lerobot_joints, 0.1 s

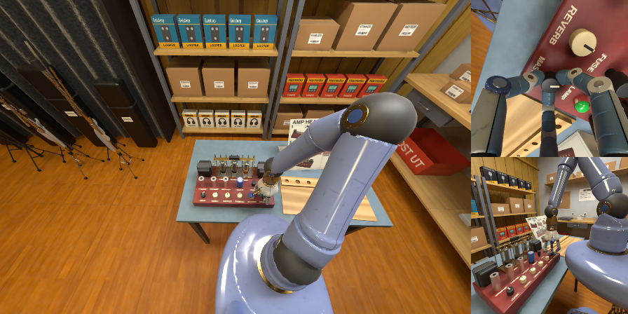R joints 35 29 40 144 -57 23 55, 333 10 75, 0 -1 -100, 100 2 0, 17, tips 0 -15 146, 14 9 146, -15 7 146. Torso joints 597. Base. Head 0 52. Camera 15 151 794, 61 0 -79, 0 -100 0
{"j1.pos": 34.7, "j2.pos": 29.1, "j3.pos": 40.2, "j4.pos": 144.1, "j5.pos": -56.6, "j6.pos": 22.5, "j7.pos": 55.0, "grip.pos": 12, "thumb_x.pos": 0.0, "thumb_y.pos": -15.5, "thumb_z.pos": 145.8, "index_x.pos": 14.2, "index_y.pos": 9.5, "index_z.pos": 145.7, "middle_x.pos": -15.1, "middle_y.pos": 6.8, "middle_z.pos": 145.7, "t1.pos": 596.8, "forward.pos": 0.0, "left.pos": 0.0, "turn_left.pos": 0.0, "pan.pos": 0.1, "tilt.pos": 52.1}

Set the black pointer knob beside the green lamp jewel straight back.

{"j1.pos": 35.2, "j2.pos": 29.5, "j3.pos": 40.7, "j4.pos": 144.1, "j5.pos": -57.9, "j6.pos": 22.8, "j7.pos": 51.7, "grip.pos": 1, "thumb_x.pos": 0.0, "thumb_y.pos": -2.0, "thumb_z.pos": 139.2, "index_x.pos": -1.0, "index_y.pos": -5.3, "index_z.pos": 135.7, "middle_x.pos": 5.7, "middle_y.pos": 2.4, "middle_z.pos": 135.6, "t1.pos": 596.7, "forward.pos": 0.0, "left.pos": 0.0, "turn_left.pos": 0.0, "pan.pos": 0.0, "tilt.pos": 52.1}
